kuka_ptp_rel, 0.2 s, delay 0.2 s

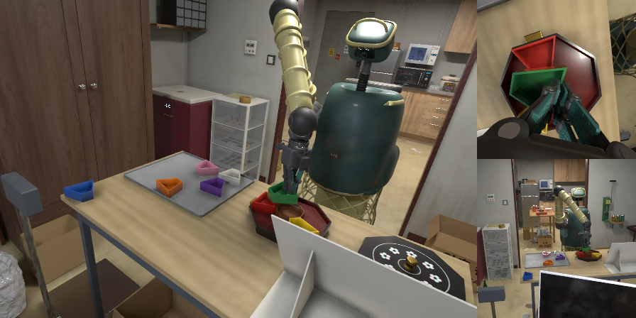R joints 149 6 34 115 -31 -45 -11, 615 8 119, 0 0 -100, -88 48 0, 2. Torso joints 530. Camera 1378 352 565, -73 -55 -40, -63 77 9

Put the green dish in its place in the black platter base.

PTP_REL {A1 1.39, A2 -3.49, A3 2.35, A4 0.45, A5 3.42, A6 1.22, A7 5.74}
GRIP(0.0)
